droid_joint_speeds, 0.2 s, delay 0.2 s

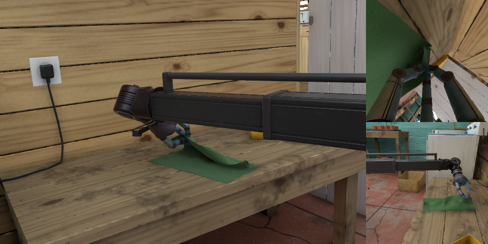R joints -63 263 263 -57 -89 89, 666 776 485, 75 -36 -55, 50 -24 83, 0, tips 0 -13 147, 5 2 149, -5 2 149. Torso joints 141. Camera -368 528 762, 95 23 -22, 22 -97 -6

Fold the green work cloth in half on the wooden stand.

[0.02, 0.011, 0.010, 0.25, -0.03, 0.00, 0.96, 0.000, 0.000, 0.000, 0.000, 0.000, 0.000, 0.000, 0.000, 0.000, 0.000]
